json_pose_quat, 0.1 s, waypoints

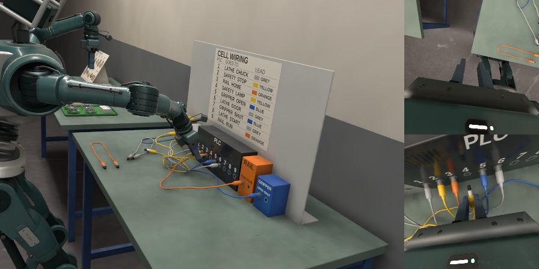R 613 -206 69, 50 -1 -87, 0 -100 1, 13. L 328 360 314, 0 0 -100, 0 -100 0, 28. Base. Camera -56 -1381 572, 48 83 -29, 88 -47 11
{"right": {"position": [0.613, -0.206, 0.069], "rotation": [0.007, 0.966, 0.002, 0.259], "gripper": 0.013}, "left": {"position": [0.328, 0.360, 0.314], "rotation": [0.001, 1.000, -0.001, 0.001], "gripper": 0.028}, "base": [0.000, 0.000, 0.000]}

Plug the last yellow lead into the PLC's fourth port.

{"right": {"position": [0.620, -0.207, 0.060], "rotation": [0.005, 0.965, 0.008, 0.260], "gripper": 0.000}, "left": {"position": [0.328, 0.359, 0.314], "rotation": [0.000, 1.000, 0.000, 0.000]}}
